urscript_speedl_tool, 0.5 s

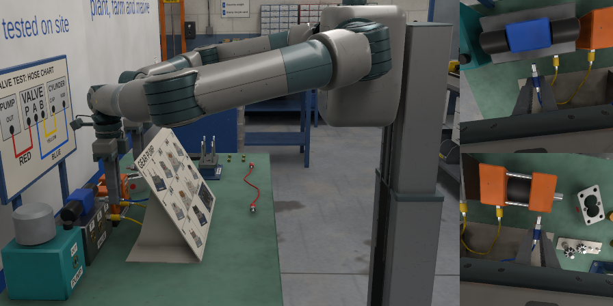R -290 463 1428, 0 100 0, 6 0 100, 15. L -305 462 1158, 1 100 0, 5 -1 100, 15. Base. Camera 607, 0 29 96, 100 2 0

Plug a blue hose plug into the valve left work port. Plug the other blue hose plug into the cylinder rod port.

speedl(in_tool([0.001, 0.000, 0.008, 0.00, 0.00, 0.00]), a=5) # right
rq_move(255) # right
speedl(in_tool([0.000, 0.000, 0.009, 0.00, 0.00, 0.00]), a=5) # left
rq_move(255) # left
set_base([0.000, 0.000, 0.000])
